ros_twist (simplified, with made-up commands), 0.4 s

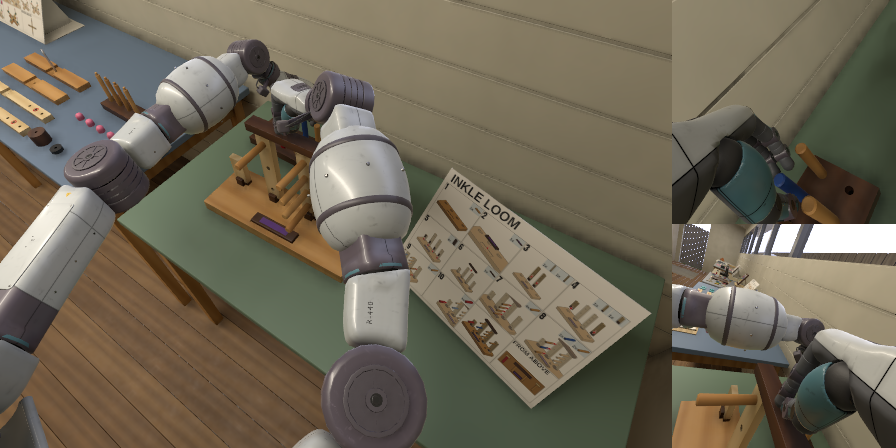R 800 413 1082, -11 34 -94, 24 92 31, 0, tips 16 61 149, 26 67 156, 9 56 79. L 980 605 895, 0 -1 -100, -96 28 -1, 30, tips 21 -32 153, 34 -83 155, 9 -83 154. Base. Camera 479 -179 1637, 36 46 -81, 77 -64 -3

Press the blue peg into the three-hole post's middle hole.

right_twist: {linear: {x: 0.000, y: 0.000, z: 0.000}, angular: {x: 0.00, y: 0.00, z: 0.00}}
right_gripper: {position: 0.000}
right_thumb: {thumb_x: 0.000, thumb_y: 0.000, thumb_z: 0.000}
right_index: {index_x: 0.000, index_y: 0.000, index_z: 0.000}
right_middle: {middle_x: 0.000, middle_y: 0.000, middle_z: 0.000}
left_twist: {linear: {x: 0.000, y: 0.000, z: 0.000}, angular: {x: 0.00, y: 0.00, z: 0.00}}
left_gripper: {position: 0.016}
left_thumb: {thumb_x: 0.000, thumb_y: -0.012, thumb_z: 0.000}
left_index: {index_x: 0.000, index_y: 0.015, index_z: 0.000}
left_middle: {middle_x: 0.000, middle_y: 0.015, middle_z: 0.000}
cmd_vel: {linear: {x: 0.000, y: 0.000}, angular: {z: 0.000}}
